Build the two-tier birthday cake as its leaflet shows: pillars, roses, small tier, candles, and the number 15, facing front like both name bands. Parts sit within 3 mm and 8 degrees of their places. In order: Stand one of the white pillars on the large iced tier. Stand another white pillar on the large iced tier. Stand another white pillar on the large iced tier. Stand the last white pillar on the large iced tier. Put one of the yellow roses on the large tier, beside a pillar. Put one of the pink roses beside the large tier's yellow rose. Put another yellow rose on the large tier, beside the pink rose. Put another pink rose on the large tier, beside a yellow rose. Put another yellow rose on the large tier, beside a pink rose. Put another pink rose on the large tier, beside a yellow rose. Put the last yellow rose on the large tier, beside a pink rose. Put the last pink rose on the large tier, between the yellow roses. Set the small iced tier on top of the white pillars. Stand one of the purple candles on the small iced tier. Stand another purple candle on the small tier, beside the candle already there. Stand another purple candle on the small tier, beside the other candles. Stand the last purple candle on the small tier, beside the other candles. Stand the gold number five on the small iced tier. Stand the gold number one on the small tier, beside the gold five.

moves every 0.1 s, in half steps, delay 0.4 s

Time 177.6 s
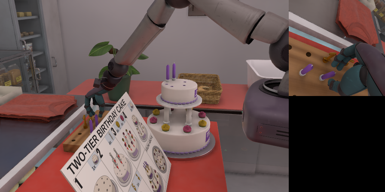C520 R447607492500600500410500544026t515527624i523567625m507567625r490541566l479539560e527493452

Rt500504500i500496500m500496500
hold
Rt500504500i500496500m500496500
Rt500503500i500496500m500496500
Rt500503500i500496500m500496500
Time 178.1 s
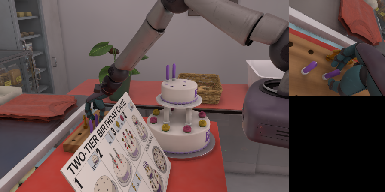C520 R447612492500600500410500544026t515527624i523567625m507567625r490541566l479539560e526496453

Rt500503500i500496500m500496500
Rt500503500i500496500m500496500
Rt500503500i500496500m500496500
Rt500504500i500495500m500496500
Rt500499500i500497500m500496500
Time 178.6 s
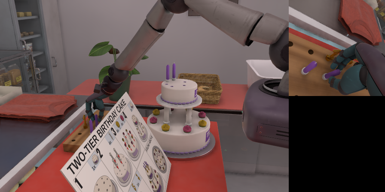C520 R447612492500600500410500544014t515532624i523561625m507561625r490541566l479539560e526496453

R503496499i500501500m500495500
R503486499t501504499i500498499m500499499
R503468499t501512497i499495498m499499498r500500498l500500498
R503436499t501514496i499494498m499498498r500500497l501500497
R506406499t501511497
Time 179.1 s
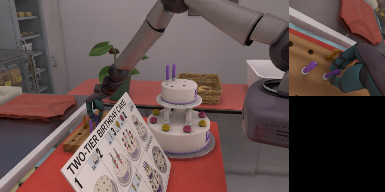C520 R447612492500600500410500544006t515534625i524556626m507555625r490541566l479539560e526496453

R524386497t501509497i499494498r500500497l501501497
R546380492i498493498m500497499r500500497
R573384488498502499500l500500498
R591390486498504499500t502509497i498492497m500496498r500500497l500500498
R601396485498506499500t502511497l500500498e579400464
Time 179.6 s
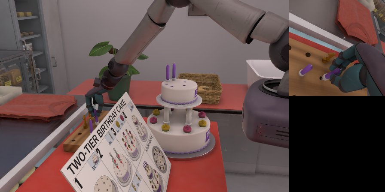C520 R447604492500600500410500545003t515537624i524556625m506554624r490541563l479539557e528490451

R605400483t502512496i498491497m500496498r499501497l500501498e585404458
R606400484500504500500t502513496l500501498e589410456
R606402484500504500500r500501498e594418452
R606402484500506500500i498491496l500501499e598424447
R609404484
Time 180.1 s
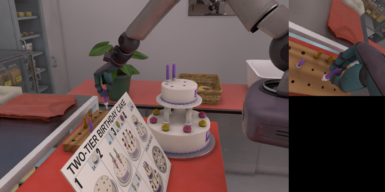C520 R458584490500600500411500546003t514537624i524556626m506554624r491540560l479540554e541469446

R613412481498506499500r499501499
R620424481
R628448481499506497500
R633472480499506497500
R631488479498506499500
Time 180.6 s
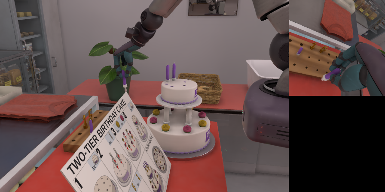C520 R481562487499600500413499549002t514537624i524556625m506554624r490542557l478542551e560453436

R624496479498506499500
R599502484
R570504489
R538504494
hold
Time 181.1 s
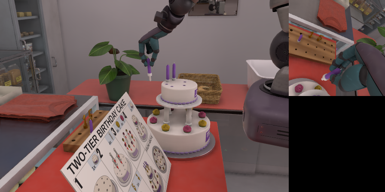C520 R506552483500600500415500553002t514538624i524556625m506554624r490542556l478542551e580444425

hold
hold
hold
R504502498501500503500
R507506497501500510500
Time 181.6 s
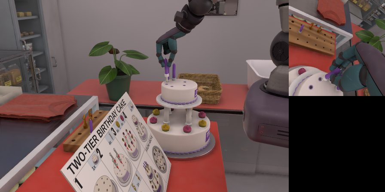C520 R519553481500600500416500554002t514538624i524556625m506554624r490542556l478542551e587442420

R510510499502500516500
R510512499
R508512503502502508500
R504514501
R503514499
R501514498
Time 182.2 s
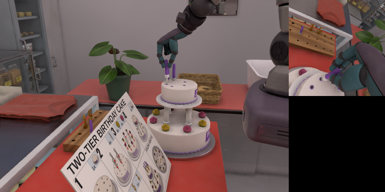C520 R519554480496600500416497554002t514538624i524556625m506554624r490542556l478542551e588442420

R503512499
R503512499t503512496i498490496m500497499r500501500
R503512499
R503514499
R501514498
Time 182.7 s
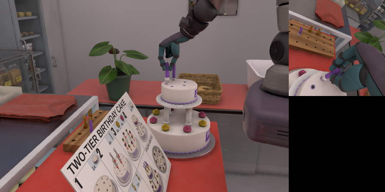C520 R520556481493600500416494555002t514538624i524556625m506554624r490542556l478542551e589443424

R501514498
R503512499
R503508499
hold
hold
